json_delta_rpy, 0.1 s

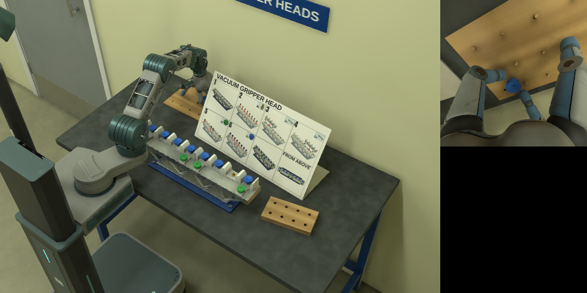R 752 23 32, 17 0 -99, 92 36 16, 44, tips 0 -33 158, 113 0 146, 0 30 157, -117 0 144. Base. Camera -648 -1170 1579, 55 44 -71, 60 -80 -3

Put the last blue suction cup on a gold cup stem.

{"arm": {"position": {"x": 0.0, "y": -0.5, "z": -0.5}, "rotation": {"roll": 0.1, "pitch": 2.0, "yaw": 0.3}, "grip": 0.28, "thumb": {"thumb_x": 0.0, "thumb_y": 1.7, "thumb_z": -0.1}, "index": {"index_x": 1.2, "index_y": 0.0, "index_z": -1.1}}}
